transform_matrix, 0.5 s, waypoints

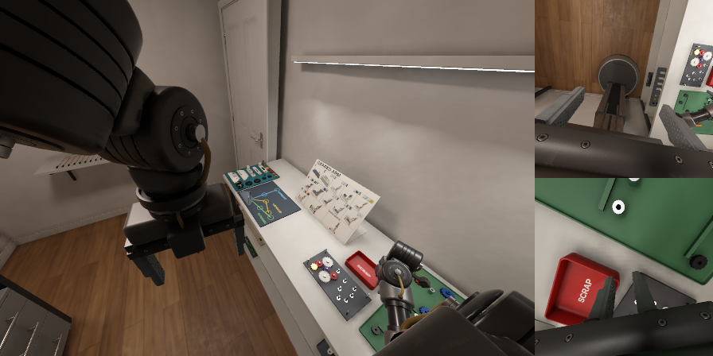R 265 -563 65, 0 1 -100, -74 67 0, 26. L 316 -1 537, 0 0 -100, 0 -100 0, 110. Base. Head -23 34. Camera 131 -34 799, 76 -32 -57, -39 -92 0
right matrix: -0.668 -0.744 0.002 0.265 -0.744 0.668 0.006 -0.563 -0.006 0.002 -1.000 0.065; gripper: 0.026
left matrix: 1.000 0.002 -0.001 0.316 0.002 -1.000 -0.001 -0.001 -0.001 0.001 -1.000 0.537; gripper: 0.110
base: 0.000 0.000 0.000
head: -0.399 0.601

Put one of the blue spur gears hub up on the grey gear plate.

right matrix: -0.661 -0.750 -0.001 0.147 -0.750 0.661 -0.002 -0.677 0.002 -0.001 -1.000 0.056
left matrix: 1.000 0.003 -0.001 0.316 0.003 -1.000 0.000 -0.001 -0.001 0.000 -1.000 0.537
